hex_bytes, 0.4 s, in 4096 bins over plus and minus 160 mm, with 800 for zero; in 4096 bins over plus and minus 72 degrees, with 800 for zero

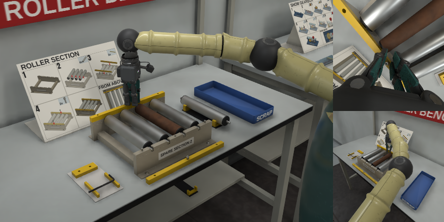R -134 665 1342, 0 100 0, -22 0 -98, 18. Camera 783, 0 47 88, 100 1 0

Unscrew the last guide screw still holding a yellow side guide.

7E084C8007FE800B9CD77
